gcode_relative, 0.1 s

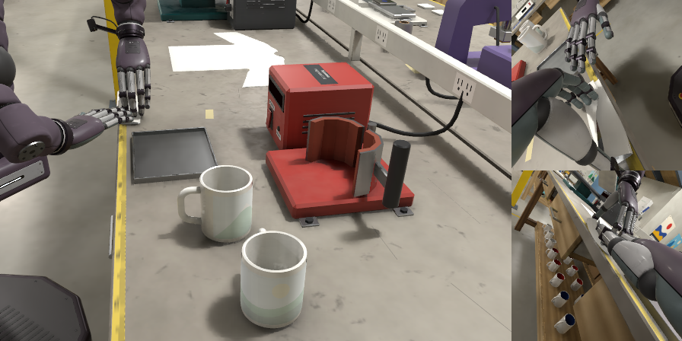R 353 217 847, -8 43 -90, -24 87 44, 32, tips 61 118 83, 27 159 110, 4 170 116, -18 162 111, -41 136 96. L 267 410 895, 0 0 -100, -69 72 0, 106, tips 15 19 139, 21 -102 141, 4 -102 140, -13 -103 136, -28 -105 121. Camera 1119 -381 1366, -45 74 -50, 84 54 3

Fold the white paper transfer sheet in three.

T1 G91 G1 X0.0 Y0.0 Z0.0 A0.0 B0.0 C0.0 S31.5
T2 G91 G1 X0.0 Y0.0 Z-1.0 A0.0 B0.0 C0.0 S106.1
